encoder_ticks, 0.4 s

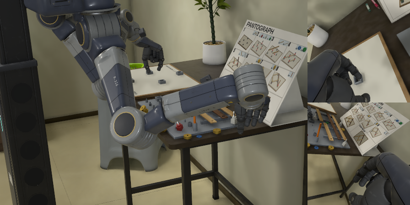R joints 90 51 -44 73 91 -109 -66, 354 -473 128, 6 30 -95, 70 66 26, 20, tips 15 30 124, 21 64 126, 4 64 125, -12 65 122, -28 67 109. L joints -38 36 68 115 -14 -95 -38, 466 278 95, 0 0 -100, -100 -6 0, 18, tips 15 -23 125, 15 -69 125, 6 -43 74, -10 -40 66, -22 -39 60. Torso joints 504. Base. Camera -366 -1489 629, 40 86 -33, 90 -44 -6
3069,2627,1550,2879,3087,811,1302,20,15,30,124,21,64,126,4,64,125,-12,65,122,-28,67,109,1621,2459,2817,3352,1885,969,1618,18,15,-23,125,15,-69,125,6,-43,74,-10,-40,66,-22,-39,60,504,0,0,2048

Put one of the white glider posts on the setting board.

3069,2627,1550,2879,3087,812,1302,20,15,29,124,21,64,125,4,65,125,-12,65,122,-28,67,109,1386,2437,2791,3350,1748,1040,1867,18,15,-23,125,15,-69,125,6,-43,74,-10,-40,65,-21,-39,60,504,0,0,2048
